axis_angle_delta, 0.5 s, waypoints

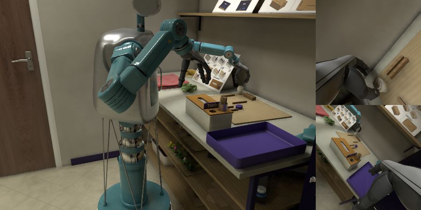R 338 -314 1123, 0 0 -100, 77 64 -1, 96, tips 15 -12 123, 21 106 124, 4 106 125. L 645 504 925, 0 0 -100, -94 -34 0, 54, tips 15 -12 125, 21 -81 126, 4 -81 126. Base. Camera 358 -1257 1375, -15 93 -34, 99 16 0

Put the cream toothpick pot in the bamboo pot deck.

right thumb: 0.0 0.0 0.0; index: 0.0 0.0 0.0; middle: 0.0 0.0 0.0
left position: 0.0 -0.2 -4.5; rotation: -0.15 -0.69 -0.71 0.7; gripper: 5.4; thumb: 0.0 0.0 0.0; index: 0.0 0.0 0.0; middle: 0.0 0.0 0.0
